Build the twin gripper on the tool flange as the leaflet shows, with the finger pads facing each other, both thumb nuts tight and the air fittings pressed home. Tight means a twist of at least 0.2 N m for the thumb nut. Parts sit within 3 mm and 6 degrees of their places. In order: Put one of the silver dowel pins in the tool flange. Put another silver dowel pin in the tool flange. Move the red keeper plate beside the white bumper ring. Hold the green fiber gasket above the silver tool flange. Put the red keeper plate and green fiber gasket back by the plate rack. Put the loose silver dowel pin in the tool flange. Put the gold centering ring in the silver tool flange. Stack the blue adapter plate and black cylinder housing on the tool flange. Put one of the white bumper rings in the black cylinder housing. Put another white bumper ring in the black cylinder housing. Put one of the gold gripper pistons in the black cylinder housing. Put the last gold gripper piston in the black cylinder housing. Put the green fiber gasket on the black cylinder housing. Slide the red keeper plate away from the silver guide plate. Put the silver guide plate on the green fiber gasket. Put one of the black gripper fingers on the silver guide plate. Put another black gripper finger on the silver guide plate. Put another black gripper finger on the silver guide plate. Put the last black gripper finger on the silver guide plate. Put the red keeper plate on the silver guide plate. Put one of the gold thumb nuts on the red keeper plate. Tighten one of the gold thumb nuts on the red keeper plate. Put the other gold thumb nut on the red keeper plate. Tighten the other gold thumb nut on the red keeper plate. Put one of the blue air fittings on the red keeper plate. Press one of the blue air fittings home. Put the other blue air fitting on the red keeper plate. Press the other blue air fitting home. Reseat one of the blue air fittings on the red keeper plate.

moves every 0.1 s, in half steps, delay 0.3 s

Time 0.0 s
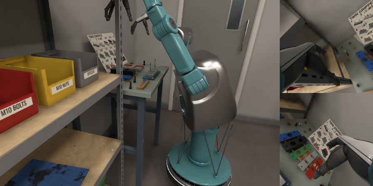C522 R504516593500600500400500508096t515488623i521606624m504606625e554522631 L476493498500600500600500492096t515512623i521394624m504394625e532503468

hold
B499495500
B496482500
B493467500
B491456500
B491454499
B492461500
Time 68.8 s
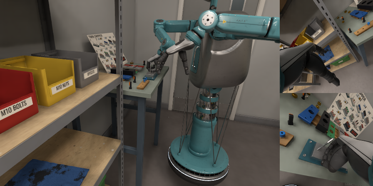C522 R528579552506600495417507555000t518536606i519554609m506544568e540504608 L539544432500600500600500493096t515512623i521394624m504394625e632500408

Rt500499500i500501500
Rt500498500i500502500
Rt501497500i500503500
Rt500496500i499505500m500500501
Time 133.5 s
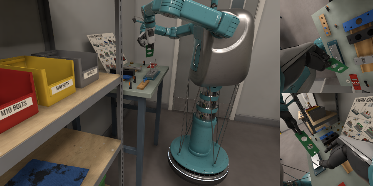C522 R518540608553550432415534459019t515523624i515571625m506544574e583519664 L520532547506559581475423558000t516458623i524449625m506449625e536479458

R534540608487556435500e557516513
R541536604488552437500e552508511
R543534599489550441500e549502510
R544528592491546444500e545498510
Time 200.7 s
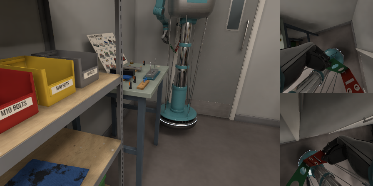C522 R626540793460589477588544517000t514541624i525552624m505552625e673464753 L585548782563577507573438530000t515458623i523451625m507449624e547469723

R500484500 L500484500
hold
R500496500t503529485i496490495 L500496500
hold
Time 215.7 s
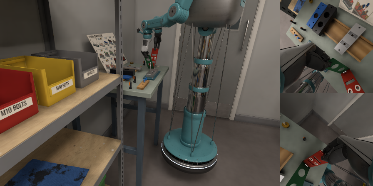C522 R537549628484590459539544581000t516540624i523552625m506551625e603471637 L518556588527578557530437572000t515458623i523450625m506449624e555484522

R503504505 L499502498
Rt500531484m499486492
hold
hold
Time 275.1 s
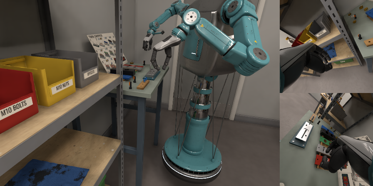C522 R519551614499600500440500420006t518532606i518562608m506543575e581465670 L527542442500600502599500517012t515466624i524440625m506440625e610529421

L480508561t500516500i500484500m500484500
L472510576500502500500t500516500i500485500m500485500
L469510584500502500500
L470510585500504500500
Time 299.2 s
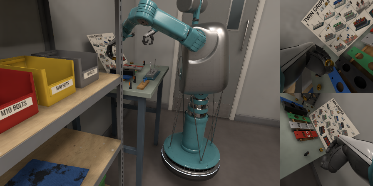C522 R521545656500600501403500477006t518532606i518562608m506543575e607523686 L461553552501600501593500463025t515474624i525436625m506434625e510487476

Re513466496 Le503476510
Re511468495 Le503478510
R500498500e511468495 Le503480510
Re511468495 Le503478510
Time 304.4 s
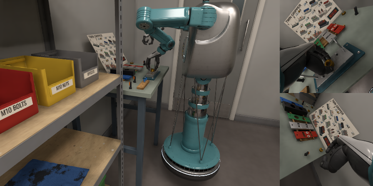C522 R521544656500600501403500478006t518532606i518562608m506543575e613502683 L528575564501600501593500463025t515474624i524436625m506434625e509493504

L500504500
hold
hold
hold
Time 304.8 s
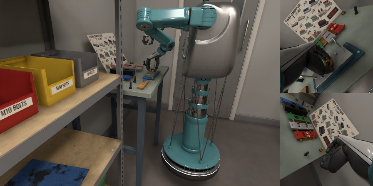C522 R521544656500600501403500478006t518532606i518562608m506543575e613502683 L528576564500600501593500463024t516474624i524436625m506434625e509494505

L501500497
hold
hold
L500502500
L500504500
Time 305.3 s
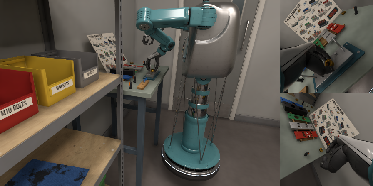C522 R521544656500600501403500478006t518532606i518562608m506543575e613502683 L528576564500600501593500463024t516474624i524436625m506434625e509494504

hold
hold
Lt500488497
L498504501
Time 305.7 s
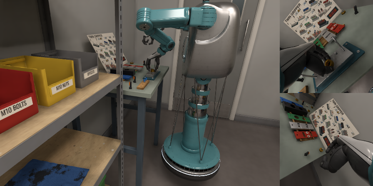C522 R521544656500600501403500478006t518532606i518562608m506543575e613502683 L528576564500600501593500463025t516474624i524436625m506434625e509494504

hold
hold
Lt501491498i499504499m500503499
Lt500497500i500501500m500501500
Lt500501500i500499500m500499500
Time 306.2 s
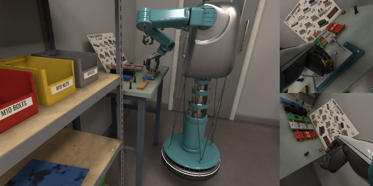C522 R521544656500600501403500478006t518532606i518562608m506543575e613502683 L528576564501600501593500463025t515475624i524437625m506434625e509494504

Lt500501500i500499500m500498500
Lt500502500i500498500m500498500
L500504500t500502500i500497500m500497500
Lt500506500i500492500m500493500
Lt501511500i500485500m500488500
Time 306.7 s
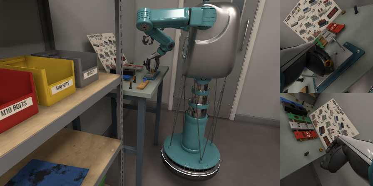C522 R521544656500600501403500478006t518532606i518562608m506543575e613502683 L528576564501600501593500463027t515476624i524435625m506433625e509494504

Lt501512500i500484500m500488500
L500504500t500506500i500486500m500489500
Lt500499500i500495500m500498500
Li500503500m500502500
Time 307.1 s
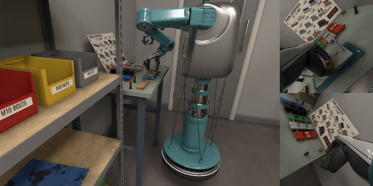C522 R521544656500600501403500478006t518532606i518562608m506543575e613502683 L528576564501600501593500463043t515483624i524427625m506425625e509494504

Li500505500m500504500
hold
L500498500i500502500
L500490500
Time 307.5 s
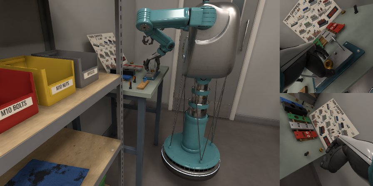C522 R521544656500600501403500478006t518532606i518562608m506543575e613502683 L528577564501600501593500463051t515485624i524419625m506420625e509495504

L500480500
L500468500
L499462498
L497474499
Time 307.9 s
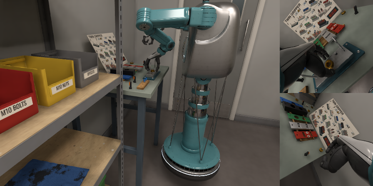C522 R521544656500600501403500478006t518532606i518562608m506543575e613502683 L528575564501600501593500463048t515485624i524422625m506422625e509494504

hold
hold
hold
Li500499500
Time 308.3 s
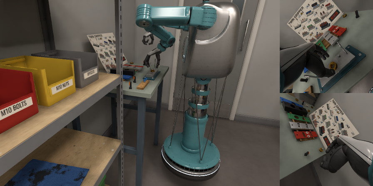C522 R521544656500600501403500478006t518532606i518562608m506543575e613502683 L528569564501600501593500463048t515485624i524422625m506422625e509490503

Lt500506501i500492502m500496501
Lt500516501i499485502m499486502
Lt500523500i498477500m498477501
Lt500522498i497480497m498477499
Li498487497m499484498
hold
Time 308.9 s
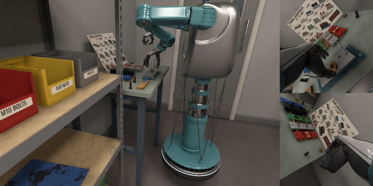C522 R521544656500600501403500478006t518532606i518562608m506543575e613502683 L527569564501600501593500463067t515494626i523411627m506414627e509490503

hold
hold
hold
hold
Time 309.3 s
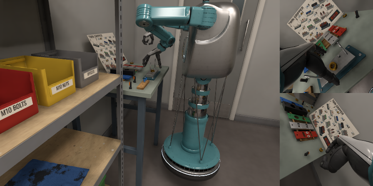C522 R521544656500600501403500478006t518532606i518562608m506543575e613502683 L527569564501600501593500463096t515512623i521394624m505394625e509490503

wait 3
L500490500t500491501i500508501m500506500e501486502
L500480500t500486501i500514501m500511500
L498468501t500485501i500514501m500513500
L496460500t500488500i500512500m500513500
L492456502t500495500i500505500m500511500
L487460502t500496500i500504500m500505500
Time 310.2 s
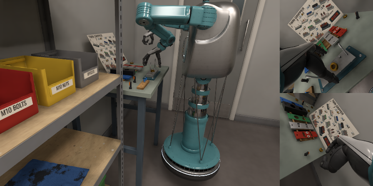C522 R521544656500600501403500478006t518532606i518562608m506543575e613502683 L527567564500600501593500463089t515504624i521402625m505399625e509487503

L482462504t500497500i500501500m499500500e503466488
L480464505t500492500i500503500m499500500
L481472507t500499500i500501500m500502500
L485480505t500496500i500504500m500503500
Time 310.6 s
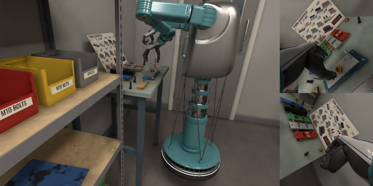C522 R521544656500600501403500478006t518532606i518562608m506543575e613502683 L526558564501600501593500463067t515494624i521412625m505413625e509482500

L490490503t500503500i501500500
Li500499500
Li500499500
hold
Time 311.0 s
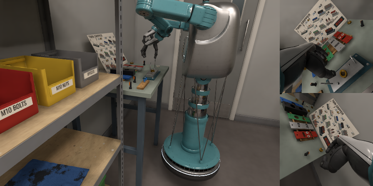C522 R521544656500600501403500478006t518532606i518562608m506543575e613502683 L522552565501600501593500463061t515490624i521415625m504414625e510476497

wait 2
B500500505
B500500520
B500500537
B500500546
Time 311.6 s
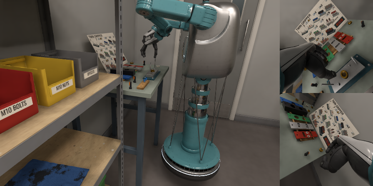C522 R521544656500600501403500478006t518532606i518562608m506543575e613502683 L521552565501600501593500463062t515492624i521415625m504414625e510476497

B500500545
B500500534
B500500516
hold
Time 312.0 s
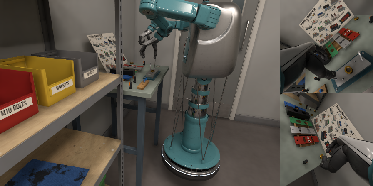C522 R511544646500600501405500468006t518532606i518562608m506543575e600502682 L520552556500600501596500472062t515492624i521415625m504414625e515476487

hold
hold
hold
hold
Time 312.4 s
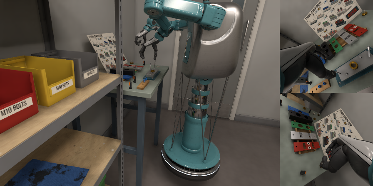C522 R504544639500600501407500462006t518532606i518562608m506543575e591502681 L520552550500600501598500478062t515492624i521415625m504414625e519476481

Rt500498504i500502504m500500503
Rt500487513i498516514m499504519
Rt501474518i499531517m498524541
Rt500463513i503535512m499547545
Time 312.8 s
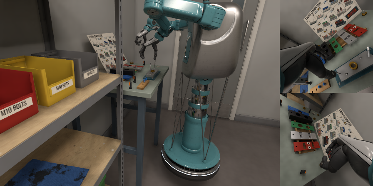C522 R505544639499600501407500462006t518532606i518562608m506543575e591502681 L520552550500600501598500478062t515492624i521415625m504414625e519476481

Ri505525503m501559531
Rt497480499i506514499m502539512
Ri504507498m502522501
Ri503504499m501508499
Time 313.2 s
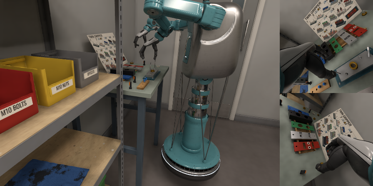C522 R505544639499600501407500462068t518502625i518596626m504573620e591502681 L520552550500600501598500478062t515492624i521415625m504414625e519476481

hold
Rm500502500
hold
hold
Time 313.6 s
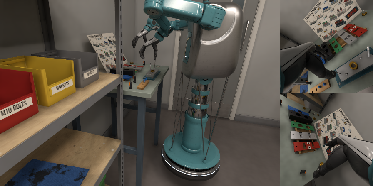C522 R505544639499600501407500462096t515488623i524606624m507606625e591502681 L520552550500600501598500478062t515492624i521415625m504414625e519476481

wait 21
R495500485500496500500t500508501i500493501m500496500 L497500493500504500500t500502500i500498500m500498500
R488502466500490500500t500513501i500487501m500490500 L493498486500508500500
R479506448500484500500t500513501i500486501m500488500 L486498476500512500500
R475508434500480500500t500505500i500495500m500488500 L483498468500516500500
R474508428500478500500t500503500i500497500m500495500 L482496467500518500500
R476508427500478500500t500502500i500499500m499500500 L482496467500518500500
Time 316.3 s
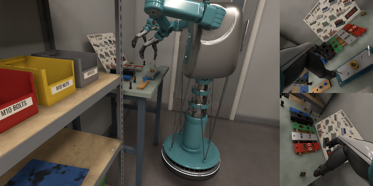C522 R503545636499600501409500459091t515495624i524599625m507602625e589503680 L519551549500600501597500475065t515493624i521413626m504413625e519476478

R476508427500476500500t500507500i500496500m500499500 L482496467502518499500
R475510425500476500500t499501500i500499500m500498500 L482496467503518501500e523492442
R475510425500478500500 L482498467501518502500
R474512428500478500500 L484498466500518500500
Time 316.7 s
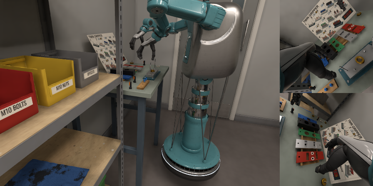C522 R497547619500600501418500443075t516502624i524591625m506593625e574510672 L515551541501600501592500462066t515493624i521413625m504413625e524475462

R474514428500478500500t500499500 L482496467500518500500
R474514428500478500500 L482498467500518500500
R475518430500478500500 L482498467500518500500
R476522432500478500500e456506450 L482496467500516500500
